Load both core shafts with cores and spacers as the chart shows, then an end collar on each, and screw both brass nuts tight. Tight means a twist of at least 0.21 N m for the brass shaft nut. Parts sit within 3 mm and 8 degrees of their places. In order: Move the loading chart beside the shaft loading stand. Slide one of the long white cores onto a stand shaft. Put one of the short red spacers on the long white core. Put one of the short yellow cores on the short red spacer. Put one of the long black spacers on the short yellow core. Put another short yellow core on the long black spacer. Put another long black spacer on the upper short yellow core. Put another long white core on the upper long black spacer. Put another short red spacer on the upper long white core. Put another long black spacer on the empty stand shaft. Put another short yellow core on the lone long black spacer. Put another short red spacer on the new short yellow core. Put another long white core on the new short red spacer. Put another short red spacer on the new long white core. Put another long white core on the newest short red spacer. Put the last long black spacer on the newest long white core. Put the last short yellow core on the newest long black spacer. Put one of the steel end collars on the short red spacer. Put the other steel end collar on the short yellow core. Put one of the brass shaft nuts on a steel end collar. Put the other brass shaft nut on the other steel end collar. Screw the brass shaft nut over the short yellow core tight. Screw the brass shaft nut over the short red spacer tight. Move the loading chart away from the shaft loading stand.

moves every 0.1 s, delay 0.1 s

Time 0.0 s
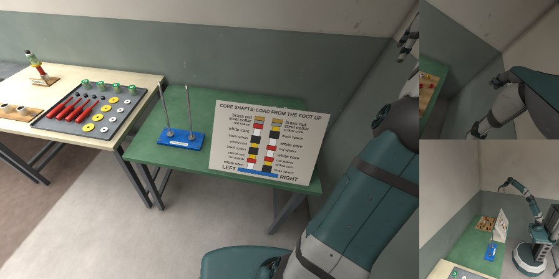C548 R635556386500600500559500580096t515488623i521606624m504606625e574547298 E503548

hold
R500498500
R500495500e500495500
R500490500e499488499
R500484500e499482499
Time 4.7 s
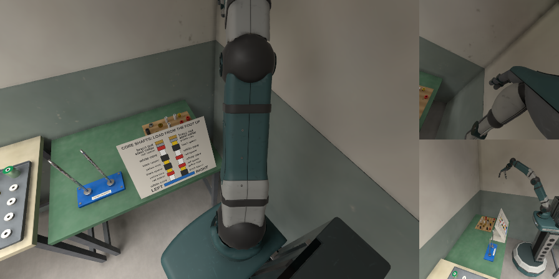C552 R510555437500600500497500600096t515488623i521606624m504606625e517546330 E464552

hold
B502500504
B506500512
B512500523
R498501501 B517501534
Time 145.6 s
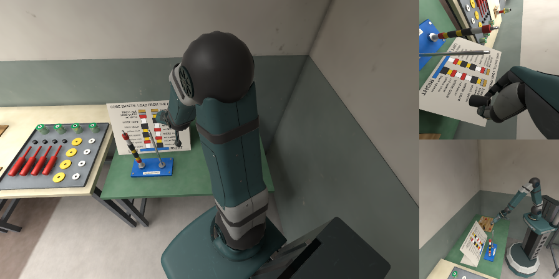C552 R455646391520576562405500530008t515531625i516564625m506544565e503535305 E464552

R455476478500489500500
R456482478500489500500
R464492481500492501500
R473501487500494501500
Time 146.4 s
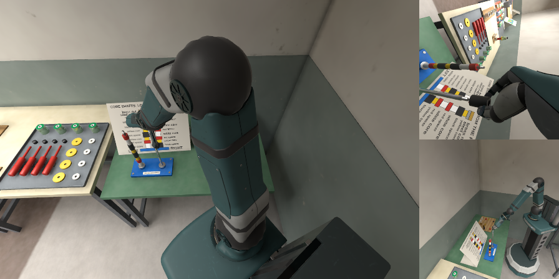C552 R435639381508576564401500513008t515531625i516564625m506544565e501534300 E464552

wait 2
R500501500
R500503501
R500504501
R500504501
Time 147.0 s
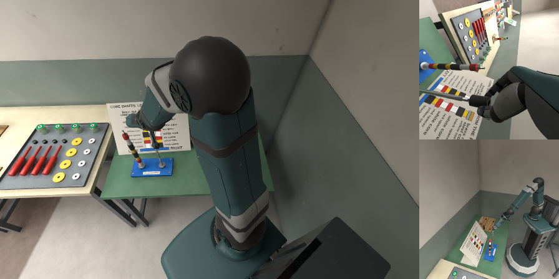C552 R434640381508576564401500513008t515531625i516564625m506544565e500534301 E464552

R501504500
R501504500
R500504500
R500504500
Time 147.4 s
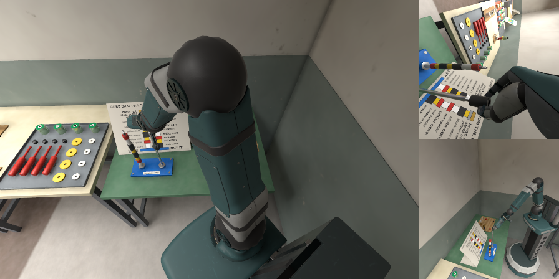C552 R435642381509576564401500513008t515531625i516564625m506544565e499535302 E464552

R500503500
hold
hold
hold
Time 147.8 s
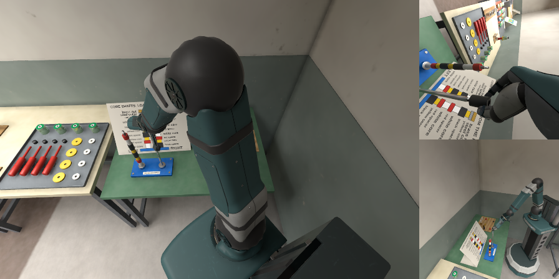C552 R435643381509576564401500513008t515531625i516564625m506544565e499535303 E464552

R500510500
R500521500
R500533500
R500542500
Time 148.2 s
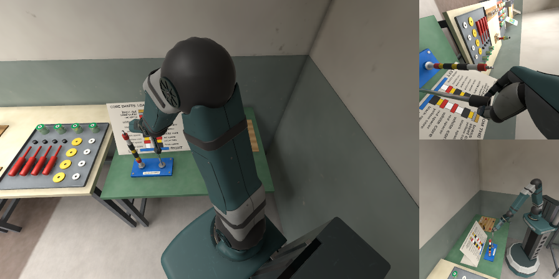C552 R435651381509576564401500513008t515531625i516564625m506544565e494538307 E464552

R500547500
R499549500
R500548500
R500548500
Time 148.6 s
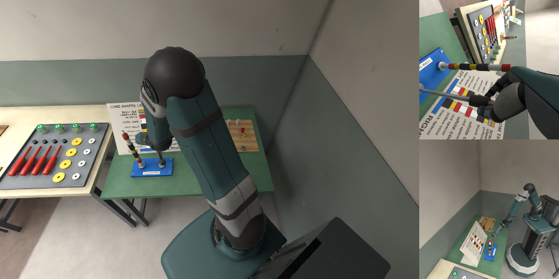C552 R435671381509576564401500513008t515531625i516564625m506544565e483548320 E464552

R500548500
R500548500
R500548500
R500549499
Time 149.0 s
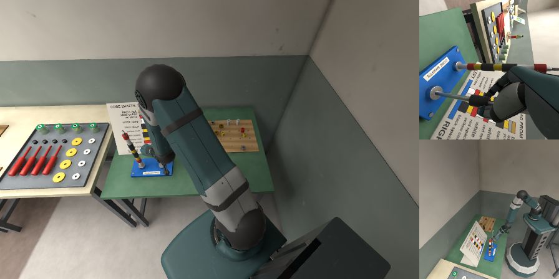C552 R435691381509576564401500514008t515531625i516564625m506544565e473563331 E464552

R501547499
R501544500
R500536500
R500526500
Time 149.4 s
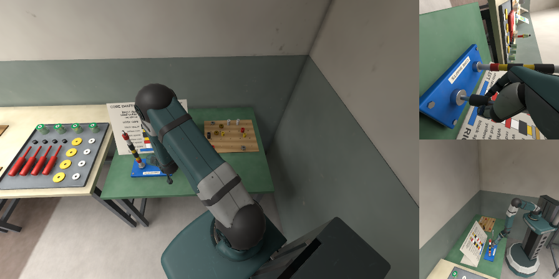C552 R435710381509576564401500514007t516532624i516565625m506544565e467579339 E464552

R500513500
R500504500
hold
hold
R500500499t500503499i500497499
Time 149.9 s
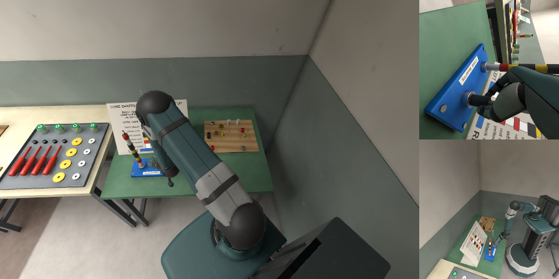C552 R435713381509576564401500514007t516532624i516565625m506544565e466583340 E464552

Rt500501500i500500501
R499499499t500498500i500502500
R499498498t500496500i500504500
R500494491500499500500t500489500i500508500m500500502
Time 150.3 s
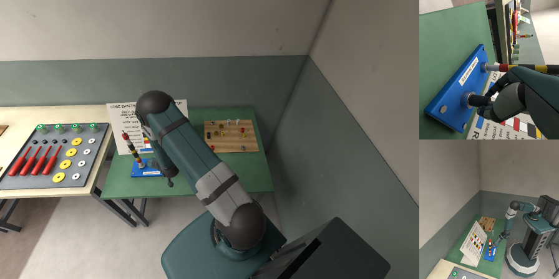C552 R435713381508576564401500513011t515529625i516567625m506544565e465582339 E464552

R503489483499498500500i500507500m500501504
R513485477497502503500t500494500i500503500m500500506
R525483475494508506500m500500506
R533485480493512508500m500500505
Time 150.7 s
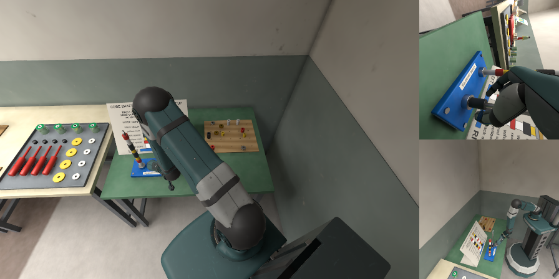C552 R440707372507579560402496517023t515521625i515573626m506544571e467576337 E464552

R535489486493514509500m500500502
R535492492493515509500m500500501
R534493497493516508500m500500501
R532494500493516508500
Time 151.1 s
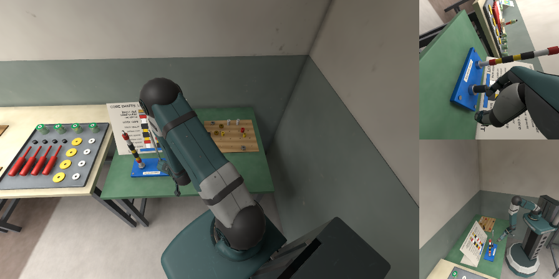C552 R454703367508586550409487538023t515521625i516573626m506543574e473572339 E464552

R530495502494516508500
R529496505495516508500
R528497507495516509500
R527498508495516509500
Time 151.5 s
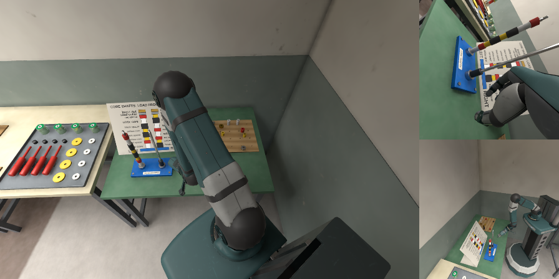C552 R466702368508591540422480560023t515521625i516573626m506544574e481570343 E464552

R526498510495516509500
R525499511495516509500
R525499512496516509500
R524499513496516509500
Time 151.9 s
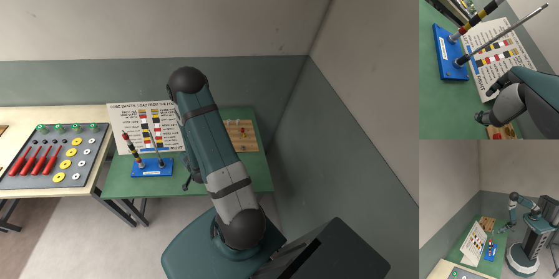C552 R476701372504595532441476577023t515521625i516573626m506544574e488570347 E464552

R523499514496516509500
R522500516497516509500
R522500517497516510500
R521501517497516510500
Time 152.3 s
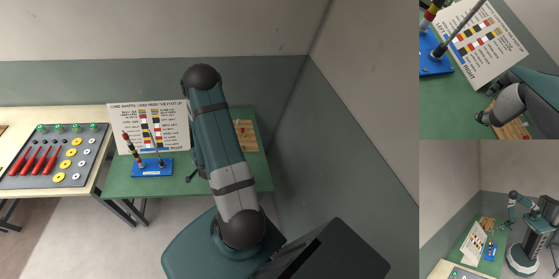C552 R484701378497596527465474590023t515521625i516573626m506544574e496570350 E464552

R520501518497516510500
R520501519498515510500
R520502521498515510500
R519502522498515511500
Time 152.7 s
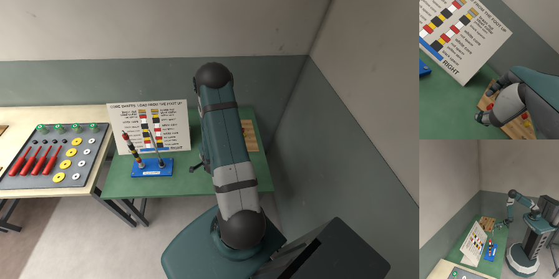C552 R492702386488596524490474596023t515521625i516573626m506544574e503571352 E464552

R519502523498515511500
R518503523499515511500
R518504524499515512500
R518504525499515512500
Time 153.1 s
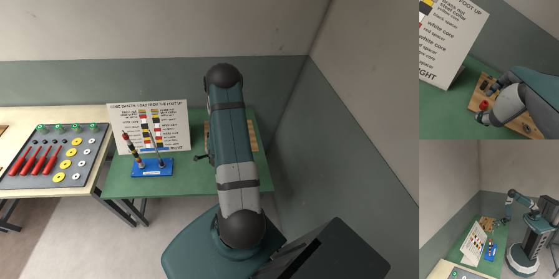C552 R498703396477594526516477596023t515521625i516573626m506544574e509573355 E464552

R518504526499515512500
R518505528499514512500
R517506529500514512500
R517506531500514512500
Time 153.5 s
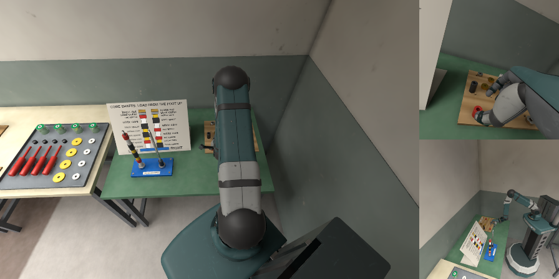C552 R505705408466589530539484591023t515521625i516573626m506544574e514577357 E464552

R517507532500514513500
R518507535500514513500
R520508536500514513500
R523509537501514512500
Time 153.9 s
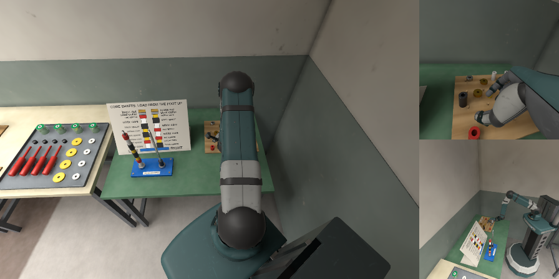C552 R511708423457582538559494581023t515521625i516573626m506544574e519583360 E464552

R524511534501513510500
R524510526501509506500
R521508517500506503500
R514505509
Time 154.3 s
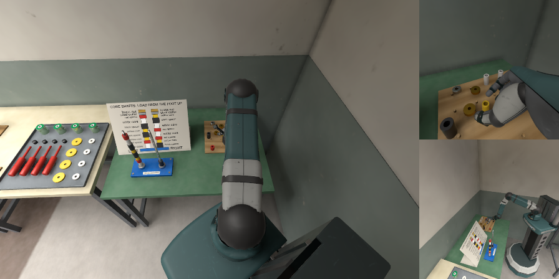C552 R519712435454577544570501571023t515521625i516573626m506544574e524590362 E464552

hold
hold
hold
hold
R500503505
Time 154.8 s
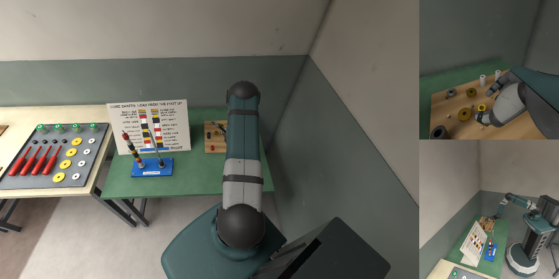C552 R521713436454577545571501571023t515521625i516573626m506544574e524591362 E464552

R499508510
R499515509
R500520504
R500520500
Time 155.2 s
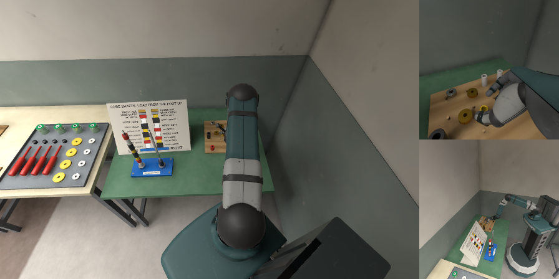C552 R521717438454577545570501571023t515521625i516573626m506544574e524597364 E464552

R501516499
R501509500
hold
hold
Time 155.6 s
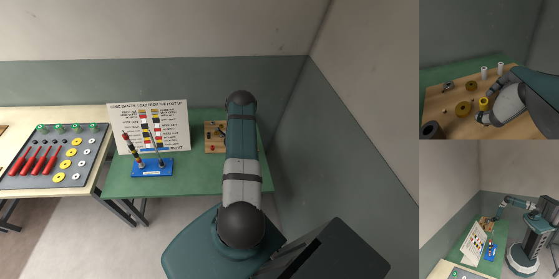C552 R521723438454577545570501571023t515521625i516573626m506544574e524601365 E464552

hold
R499500501
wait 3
Rt500506500i500495500
hold
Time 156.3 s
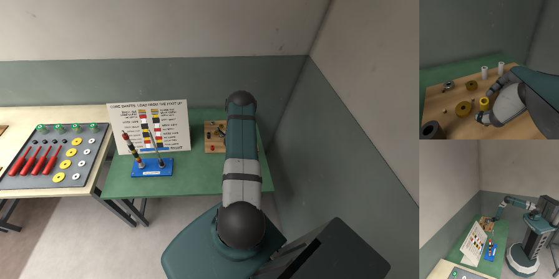C552 R520723439454577545570501571022t515521625i516573626m506544574e524601365 E464552

Rt500506500i500494500
Rt500505500i500494500
Rt500505500i500494500
Rt500505500i500494500
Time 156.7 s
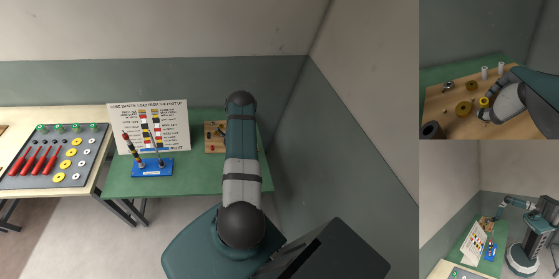C552 R520723439454577545570501571011t515528625i516565626m506544574e524601365 E464552

Rt500505500i500494500
Rt500505500i500494500
R499493500t500503499i500496499
R498481500t500506497i501493497m500500497
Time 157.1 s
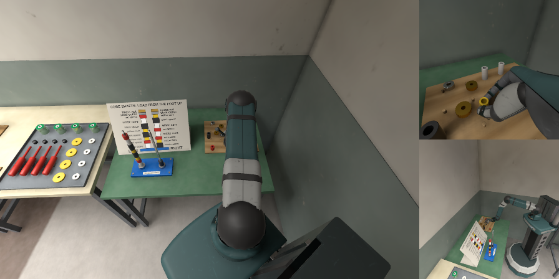C552 R520723439454577545570501571006t515531625i515561627m506544574e524600365 E464552

R493468496501498500500
R483460490500497500500t501509498i502492498m500500497
R474458484500495500500m500500497
R467460480500494500500
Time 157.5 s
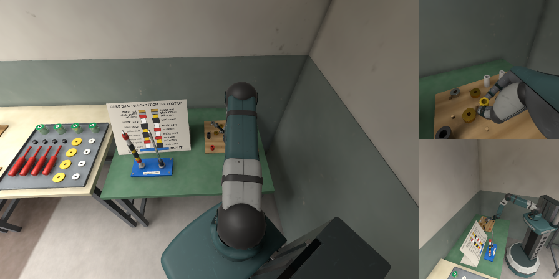C552 R516709436453577544568500573005t515532624i516560626m506544571e521585361 E464552

R463463477500493500500i500491498m500500497
R461464476499492500500
R459465475499492500500m500500497
R459465475500492500500
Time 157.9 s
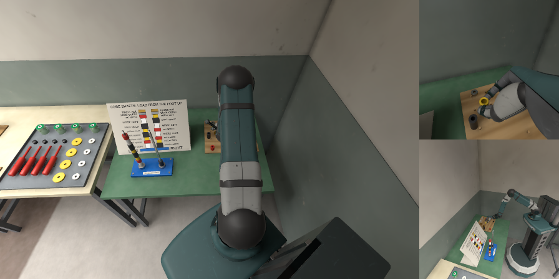C552 R502693426449577539561500580005t515532625i515560626m506544568e513569353 E464552

R459464475500492500500
R459464476500491500500
R459465476499491500500
R459465476499491501500
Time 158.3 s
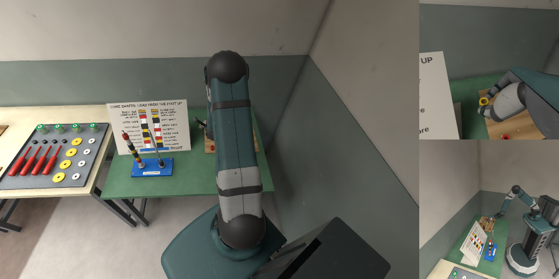C552 R486678416445577533551499586005t515532625i515560626m506544566e507556341 E464552

R459464475500491501500
R459464475500490500500
R459464476500490500500
R459464476499490500500
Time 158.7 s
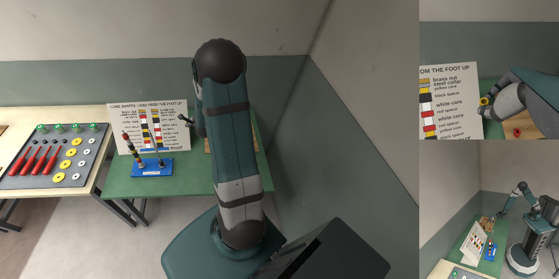C552 R470663405441577525539499592005t515532625i515560626m506544566e503544326 E464552

R459464475499490501500
R459465474500490501500
R458469474500489500500
R458473474500489500500
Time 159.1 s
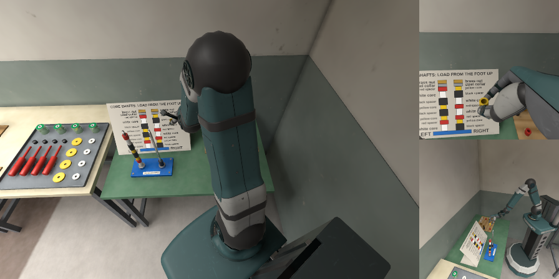C552 R454648394438577517526500597005t515532625i515560626m506544566e503537311 E464552

R462481477499490500500
R470494481499493500500
R479501488500495501500
hold
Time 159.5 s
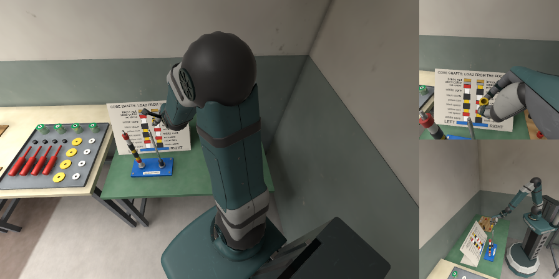C552 R441643386437577509514500599005t515532625i515560626m506544566e502535306 E464552

hold
R499500499
hold
hold
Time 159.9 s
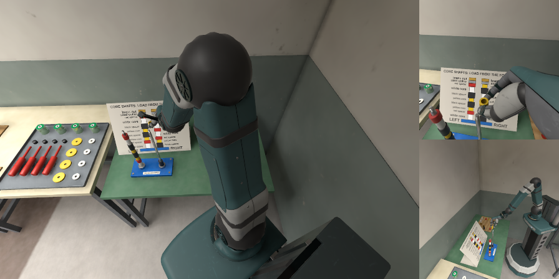C552 R439643385436577508512500599005t515532625i515560626m506544566e501536306 E464552

hold
R499500498
R497501497500499500500
R496501497
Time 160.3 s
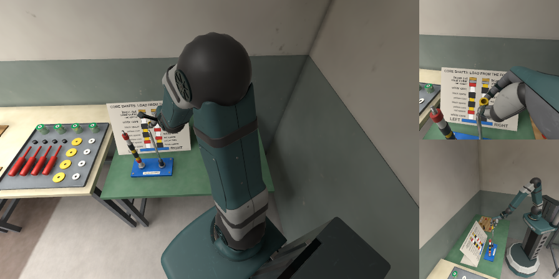C552 R439643384436577508512500599005t515532625i515560626m506544566e501536306 E464552

R496501497500499500500
R496501497500499500500
R496501497500499500500
R496501497500499500500
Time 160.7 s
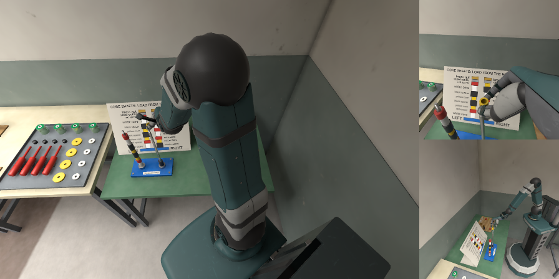C552 R437644383436577507510500599005t515532625i515560626m506544566e501536306 E464552

R496502497500499500500
R498503498
R499504499
R500505499
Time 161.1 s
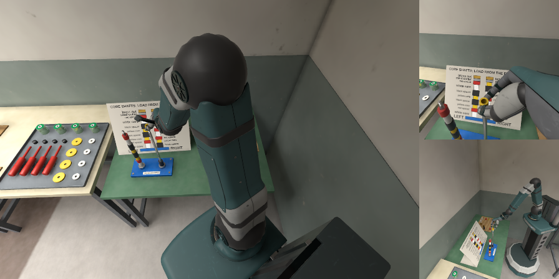C552 R436645382436577506509500600005t515532625i515560626m506544566e500536307 E464552

R500505499
R500503500
hold
hold
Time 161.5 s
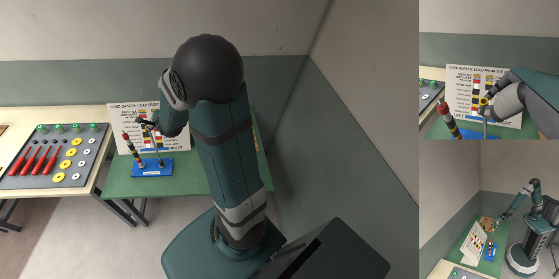C552 R436646382436577506509500600005t515532625i515560626m506544566e499537308 E464552

R500500500
R500502500
R500510500
R500520500
R500533500
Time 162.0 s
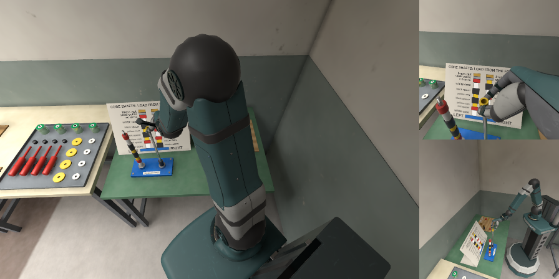C552 R436650382436576506509500600005t515532625i515560626m506544566e497538311 E464552

R500542500
R500547500
R500549500
R500549500
